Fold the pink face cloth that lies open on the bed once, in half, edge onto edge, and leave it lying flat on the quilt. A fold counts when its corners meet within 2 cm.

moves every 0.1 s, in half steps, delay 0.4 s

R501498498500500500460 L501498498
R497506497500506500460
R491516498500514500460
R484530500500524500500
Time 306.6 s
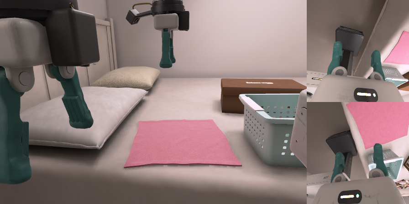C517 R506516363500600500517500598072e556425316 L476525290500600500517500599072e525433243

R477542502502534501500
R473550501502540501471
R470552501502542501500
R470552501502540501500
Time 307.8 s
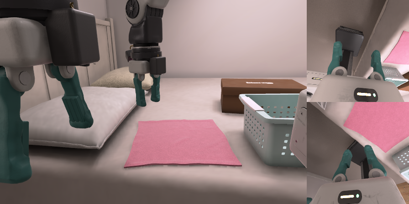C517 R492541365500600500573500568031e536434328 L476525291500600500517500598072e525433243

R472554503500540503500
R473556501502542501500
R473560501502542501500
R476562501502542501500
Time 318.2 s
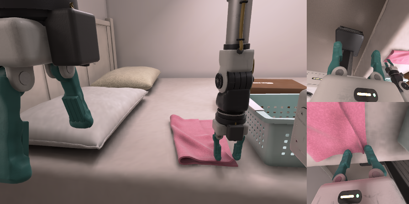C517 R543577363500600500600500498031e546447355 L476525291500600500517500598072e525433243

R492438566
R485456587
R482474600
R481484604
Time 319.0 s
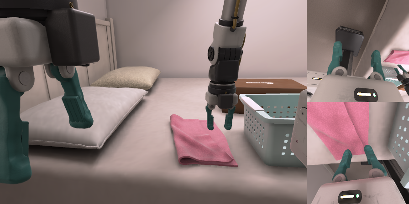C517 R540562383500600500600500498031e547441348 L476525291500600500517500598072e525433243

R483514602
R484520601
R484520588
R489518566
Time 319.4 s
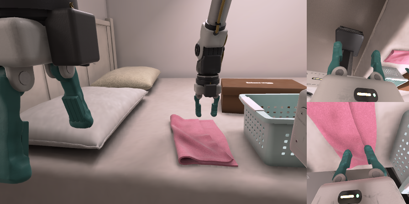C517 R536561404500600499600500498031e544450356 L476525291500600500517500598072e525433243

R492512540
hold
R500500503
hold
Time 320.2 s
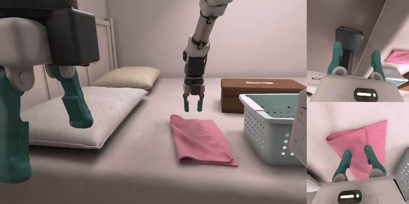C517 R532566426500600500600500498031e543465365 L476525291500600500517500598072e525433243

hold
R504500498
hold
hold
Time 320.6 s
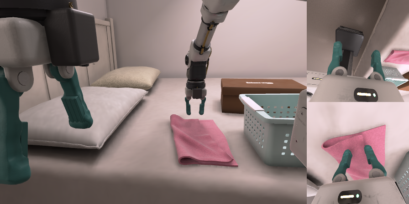C517 R537574429500600499600500493031e545473369 L476525291500600500517500598072e525433243

R501502498
R501504498
R501506498
R501508498
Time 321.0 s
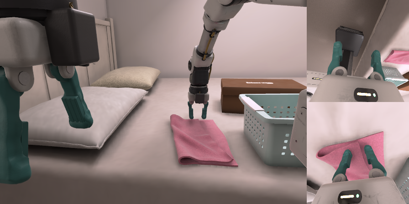C517 R537575430500600500600500493031e545473369 L476525290500600500517500599072e525433243

R501510498
R501510498
R501510498
R501510498
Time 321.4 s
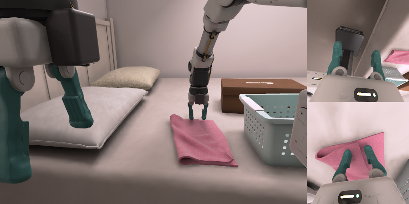C517 R537577430500600500600500493031e545475370 L476525291500600500517500598072e525433243

R501498498
hold
hold
hold
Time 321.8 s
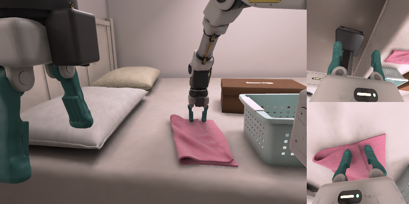C517 R537579430500600500600500493031e545476370 L476525291500600500517500598072e525433243

hold
hold
R501498498500500500469
hold
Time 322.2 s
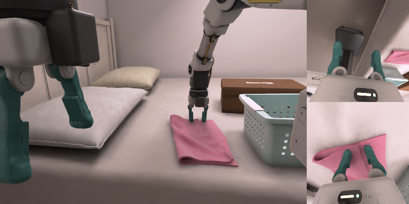C517 R537579430500600500600500493031e545476370 L476525291500600500517500598072e525433243

hold
hold
hold
hold
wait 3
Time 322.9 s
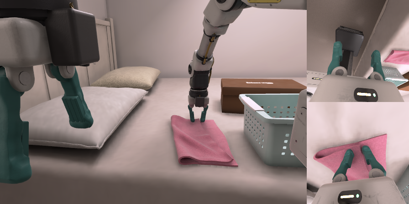C517 R537579430500600500600500493010e545476370 L476525291500600500517500598072e525433243

hold
hold
hold
hold
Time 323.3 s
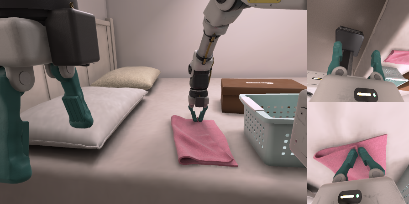C517 R538579430500600500600500493002e545476370 L476525291500600500517500598072e525433243

hold
hold
hold
hold
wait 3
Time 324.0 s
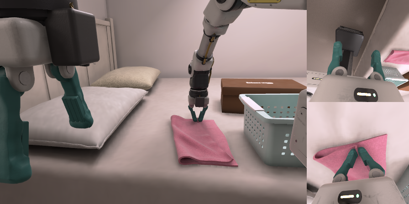C517 R538579430500600500600500493002e545476370 L476525291500600500517500598072e525433243

hold
hold
hold
hold
hold
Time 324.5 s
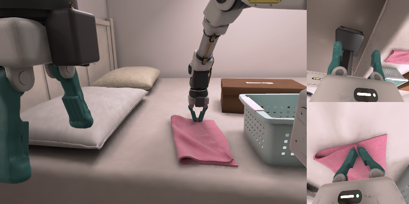C517 R537579430500600500600500493002e545476370 L476525291500600500517500598072e525433243

hold
hold
hold
hold
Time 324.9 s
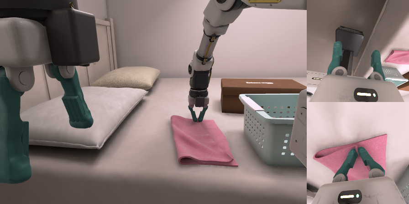C517 R538579430500600500600500493002e545476370 L476525291500600500517500598072e525433243

hold
hold
hold
hold
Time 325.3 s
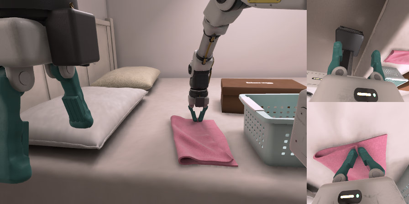C517 R537579430500600500600500493002e545476370 L476525291500600500517500598072e525433243

hold
hold
hold
hold
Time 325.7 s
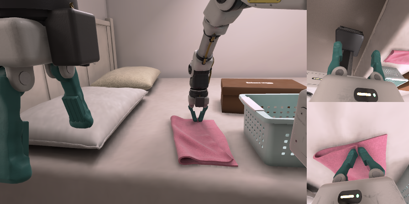C517 R538579430500600500600500493002e545476370 L476525291500600500517500598072e525433243

hold
hold
R507488498
R514478499
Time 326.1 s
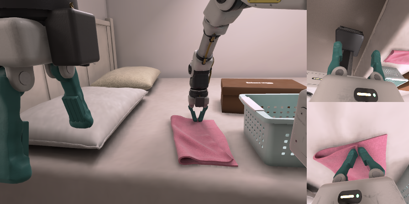C517 R537579430500600500600500493002e545476370 L476525291500600500517500598072e525433243

R527470499500496500500
R540472499500494500500
R550486500500494500500
R550502500500496500500
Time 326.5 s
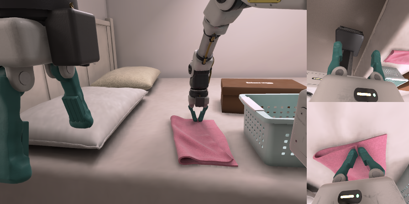C517 R538578430500600500600500493002e545476370 L476525291500600500517500598072e525433243

R541512500500496500500
R528512497
R515508497
hold
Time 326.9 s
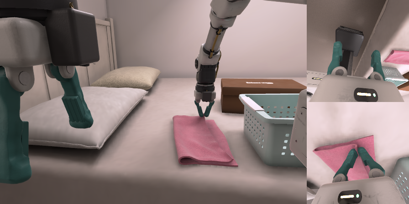C517 R546574430500600500600500497002e550472370 L476525290500600500517500598072e525433243

R503498500
hold
hold
hold
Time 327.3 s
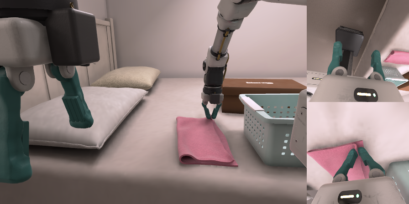C517 R551577430500600500600500498002e552473371 L476525291500600500517500598072e525433243

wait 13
R501498498500500500536
hold
hold
hold
hold
hold
R501494498
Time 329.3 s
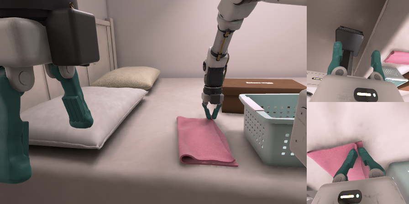C517 R551577430500600500600500498009e552473371 L476525291500600500517500598072e525433243

R502480494
R505458488
R501436470
R495424449
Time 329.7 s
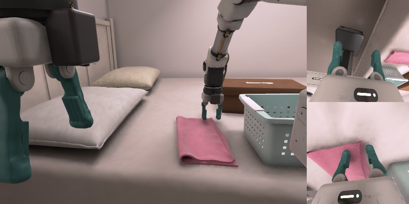C517 R551577430500600500600500498038e552473371 L476525291500600500517500598072e525433243

R486424432
R480430421
R474436416
R471440413
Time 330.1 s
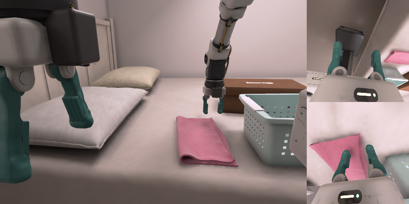C517 R551566425500600500600500498038e552461366 L476525291500600500517500598072e525433243

R466446412
R463452410
R460460407
R456466406
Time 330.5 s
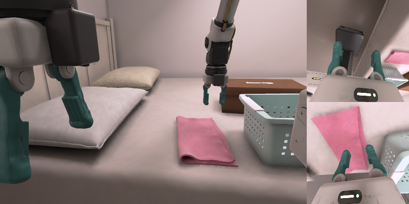C517 R546553409500600501600500498038e550445354 L476525291500600500517500598072e525433243

R454472405
R454478405
R460488420
R470494439
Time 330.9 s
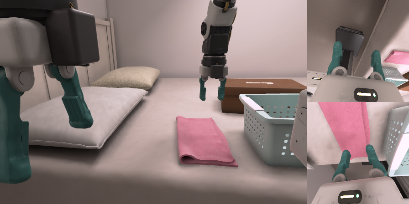C517 R538545392500600501600500498038e549435340 L476525291500600500517500598072e525433243

R482498465
R493498484
hold
hold
